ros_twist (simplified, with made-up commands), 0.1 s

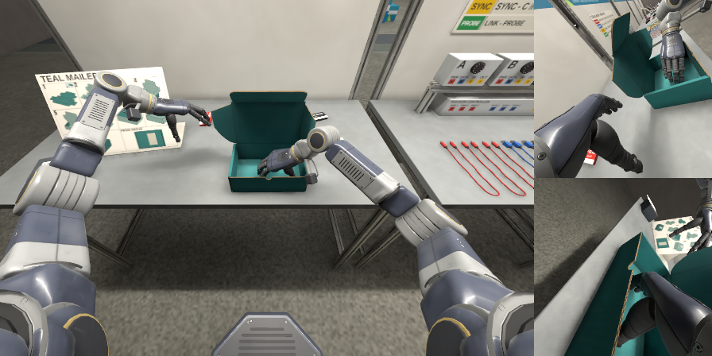R 575 -38 875, 25 -2 -97, 7 100 0, 96, tips 15 -12 123, 21 107 124, 4 107 125, -13 107 121, -27 101 104. L 681 257 997, 11 -24 -96, -45 85 -26, 96, tips 15 12 123, 21 -106 124, 4 -106 125, -13 -107 121, -28 -103 103. Base. Head 0 49. Camera 114 0 1399, 66 0 -75, 0 -100 0

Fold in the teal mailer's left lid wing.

right_twist: {linear: {x: -0.003, y: 0.001, z: 0.002}, angular: {x: 0.00, y: 0.00, z: 0.00}}
right_gripper: {position: 0.096}
right_thumb: {thumb_x: 0.000, thumb_y: 0.000, thumb_z: 0.000}
right_index: {index_x: 0.000, index_y: 0.000, index_z: 0.000}
right_middle: {middle_x: 0.000, middle_y: 0.000, middle_z: 0.000}
right_ring: {ring_x: 0.000, ring_y: 0.000, ring_z: 0.000}
right_little: {little_x: 0.000, little_y: 0.000, little_z: 0.000}
left_twist: {linear: {x: -0.003, y: 0.003, z: 0.000}, angular: {x: -0.01, y: 0.02, z: 0.02}}
left_gripper: {position: 0.096}
left_thumb: {thumb_x: 0.000, thumb_y: 0.000, thumb_z: 0.000}
left_index: {index_x: 0.000, index_y: 0.000, index_z: 0.000}
left_middle: {middle_x: 0.000, middle_y: 0.000, middle_z: 0.000}
left_ring: {ring_x: 0.000, ring_y: 0.000, ring_z: 0.000}
left_little: {little_x: 0.000, little_y: 0.000, little_z: 0.000}
cmd_vel: {linear: {x: 0.000, y: 0.000}, angular: {z: 0.00}}
head: {pan: 0.00, tilt: 0.00}
